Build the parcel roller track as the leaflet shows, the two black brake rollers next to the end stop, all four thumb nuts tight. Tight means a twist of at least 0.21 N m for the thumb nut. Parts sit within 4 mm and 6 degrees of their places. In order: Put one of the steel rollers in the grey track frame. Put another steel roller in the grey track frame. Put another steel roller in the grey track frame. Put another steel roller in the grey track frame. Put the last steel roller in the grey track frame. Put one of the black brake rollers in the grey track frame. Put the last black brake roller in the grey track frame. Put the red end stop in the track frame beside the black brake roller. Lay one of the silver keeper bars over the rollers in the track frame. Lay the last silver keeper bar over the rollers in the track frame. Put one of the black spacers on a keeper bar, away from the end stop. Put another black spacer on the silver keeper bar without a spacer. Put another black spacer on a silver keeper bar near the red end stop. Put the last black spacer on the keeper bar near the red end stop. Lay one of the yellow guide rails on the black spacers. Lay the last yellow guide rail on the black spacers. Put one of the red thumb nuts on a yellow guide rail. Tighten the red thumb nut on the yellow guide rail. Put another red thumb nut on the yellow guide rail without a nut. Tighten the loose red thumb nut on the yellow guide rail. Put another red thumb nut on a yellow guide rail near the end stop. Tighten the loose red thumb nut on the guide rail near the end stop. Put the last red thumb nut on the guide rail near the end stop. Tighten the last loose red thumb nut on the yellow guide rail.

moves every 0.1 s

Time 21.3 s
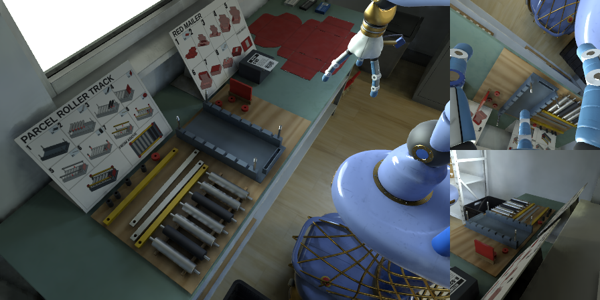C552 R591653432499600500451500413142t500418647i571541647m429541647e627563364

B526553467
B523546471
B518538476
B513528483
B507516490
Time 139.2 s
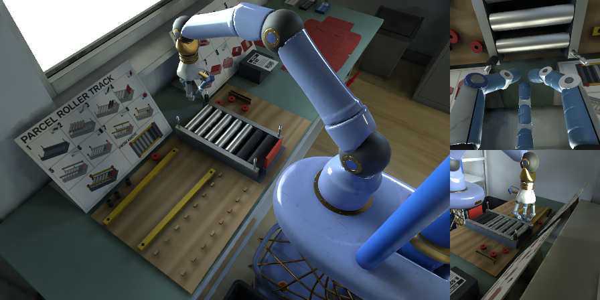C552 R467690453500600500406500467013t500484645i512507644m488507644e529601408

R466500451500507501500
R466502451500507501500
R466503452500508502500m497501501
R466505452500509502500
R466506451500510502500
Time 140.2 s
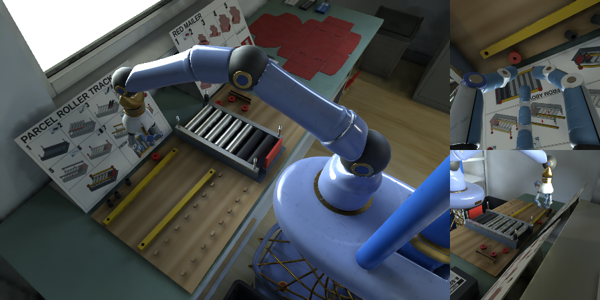C552 R431696402496600501400496500024t500480647i518510647m482510647e509608382

R468518455499511503500
R470522460500511503500
R478524471500508502500
R486523483500505502500
R494514494
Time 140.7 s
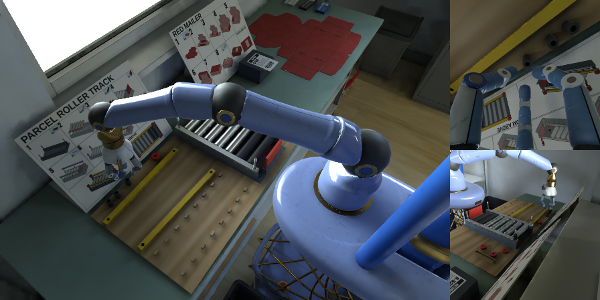C552 R418707384494600501402494517024t500480647i518510647m482510647e500624372

R498504499500501501500
hold
hold
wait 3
R501500501
hold
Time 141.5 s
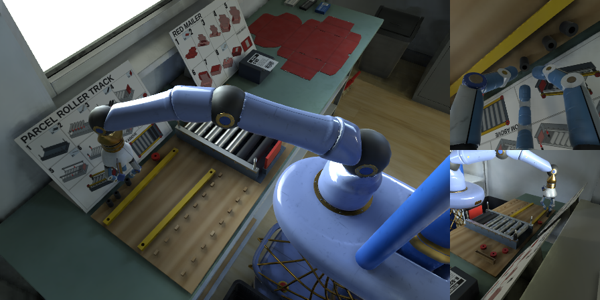C552 R417709383493600501402493518024t500480647i518510647m482510647e500624372

hold
hold
R499507500
R499516501
R499520501
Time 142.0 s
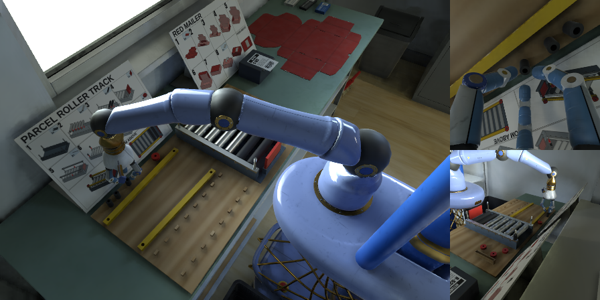C552 R417713384493600501402493518024t500480647i518510647m482510647e499626372

R499520501
R499515500
R499510500
R500504500
hold
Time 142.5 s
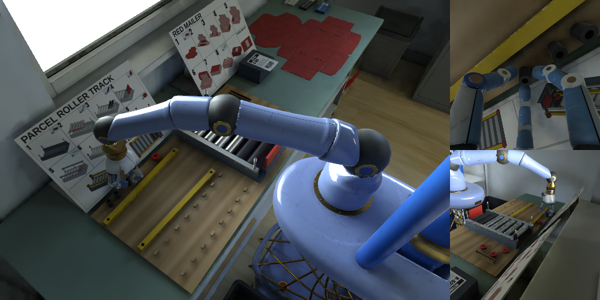C552 R417719384493600501402493518024t500480647i518510647m482510647e498631373

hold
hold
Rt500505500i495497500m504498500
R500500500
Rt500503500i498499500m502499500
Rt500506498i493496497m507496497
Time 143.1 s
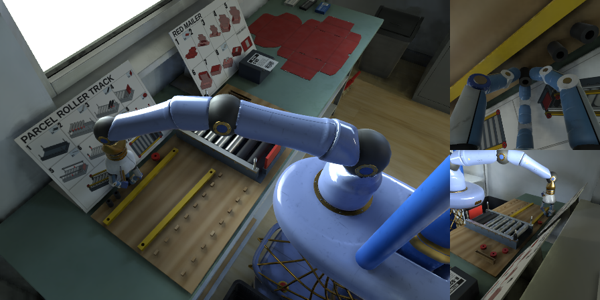C552 R417719384493600501402493518017t500484647i514508647m485508647e498631373

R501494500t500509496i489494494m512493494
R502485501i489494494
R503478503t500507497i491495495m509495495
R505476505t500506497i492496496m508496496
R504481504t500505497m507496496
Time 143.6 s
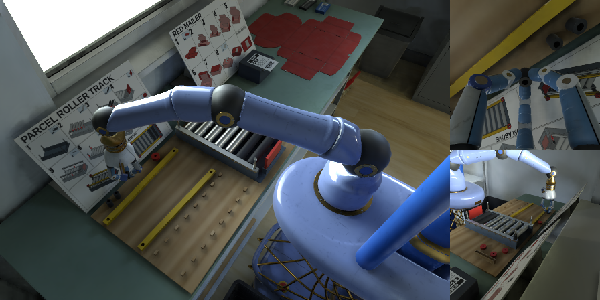C552 R418710385493600501402493518013t500486646i512507646m487507646e500625373

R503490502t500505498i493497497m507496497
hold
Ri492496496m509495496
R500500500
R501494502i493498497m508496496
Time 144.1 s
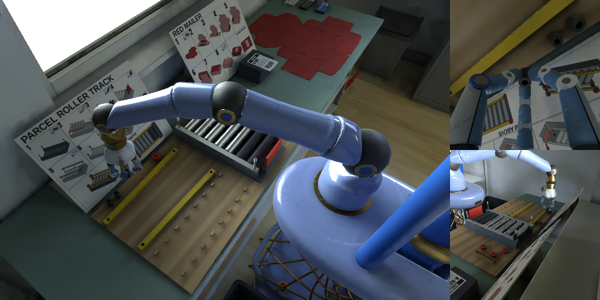C552 R419709385493600501402493518013t500486646i512506646m487507646e500623374

R505483506t500504498i494499498m507496497
R511472514m506496497
R519466524t500503498i495499498
R525466533500502500500m505497497
R529470538499504499500t500502499
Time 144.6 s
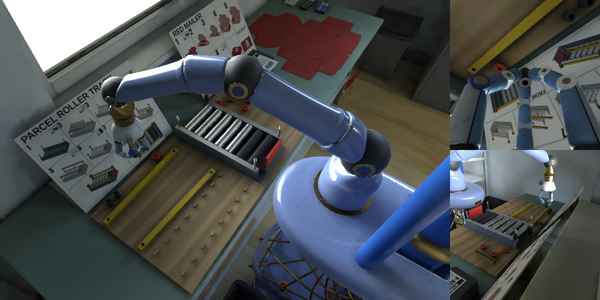C552 R427694397492600502402492519013t500486646i512507646m486508646e507609378

R531475541499506498500t500503499m507496497
R532480542499508498500t500505498i493497496m509495495
R533483543500510498500i492497496
R533487544500511498500
R533491545499512498500
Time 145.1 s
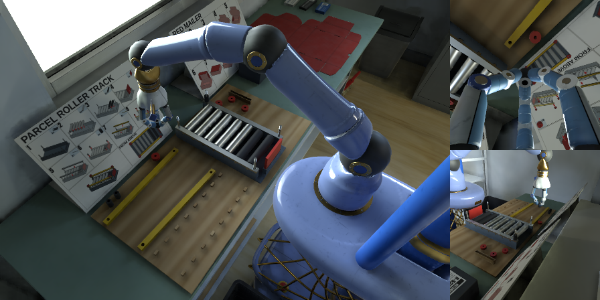C552 R444684420495600501407495535013t500486646i512506646m487507646e518598387

R533495545499513498500
R529501539500512498500
R520508528500509499500
R512511516500506499500
hold
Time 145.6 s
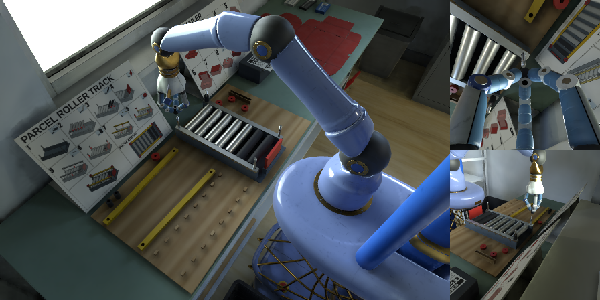C552 R455687435497600501414497551013t500486646i512506646m487507646e523596394

R501501501
R500499500
hold
R500503500
R500510499500500499500
R500514499
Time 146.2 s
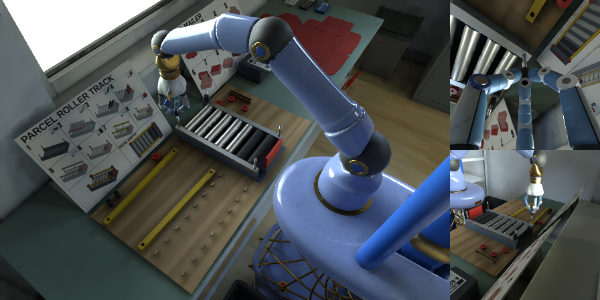C552 R456690435498600501414498551013t500486646i512506646m487507646e522597394

R500514499
R500510499
hold
hold
Ri492499497m509494495
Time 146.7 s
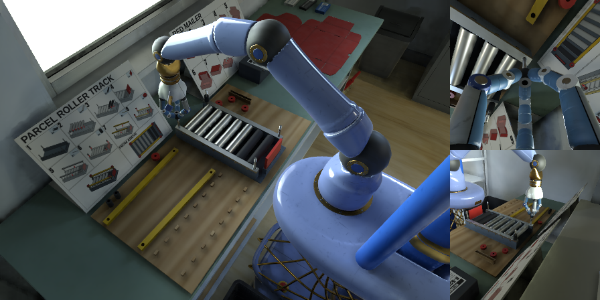C552 R456693435498600501414498551013t500486646i512506646m487507646e521599395

hold
R500504500
R501512500
R501518500
R500522500
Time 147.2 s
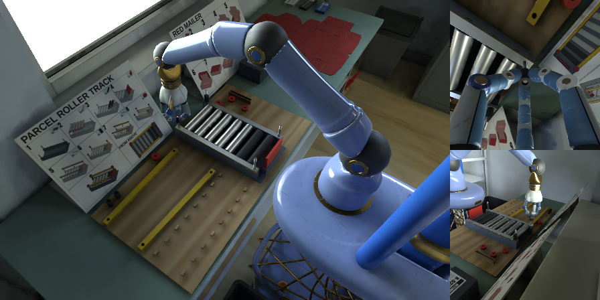C552 R456698435498600501414498551013t500486646i512507646m486507646e520601395

R500521500
R500517500i493498497m509496496
R500511500
R500505500
hold
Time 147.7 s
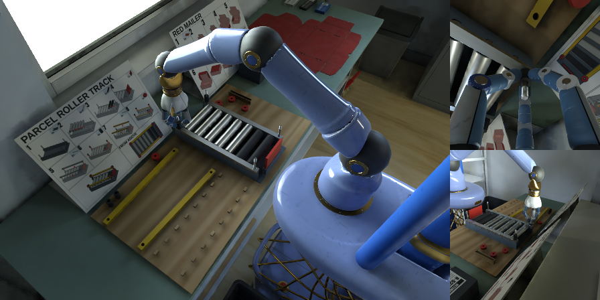C552 R456705435498600501414498551013t500486646i512507646m486507646e518604397

hold
Rt500503499i495498498m507497497
Rt500501499i498499499m502499499
Rt500499500i501500500m499500500
Rt500499500i501501500m499500500
Rt500498500i501501500m499501500
